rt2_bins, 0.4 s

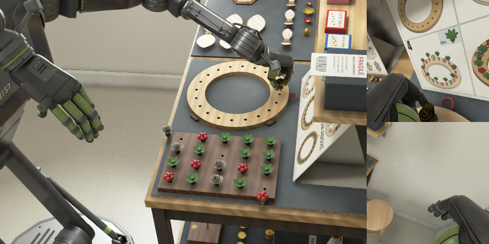R 446 -228 499, 0 0 -100, 100 0 0, 96, tips 15 -12 123, 21 106 124, 4 106 125, -13 107 122, -28 104 102. L 608 483 66, 2 4 -100, -52 -85 -5, 5, tips 15 -32 123, 16 -60 124, 7 -44 66, -10 -42 59, -21 -40 54. Base. Camera 1036 -837 1217, -37 63 -68, 90 43 -9

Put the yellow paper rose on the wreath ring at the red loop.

0 128 128 128 128 128 128 0 128 128 128 128 128 128 128 128 128 128 128 128 128 128 128 126 128 124 128 128 128 255 128 126 127 128 129 128 128 127 127 128 127 127 128 127 127 128 128 128
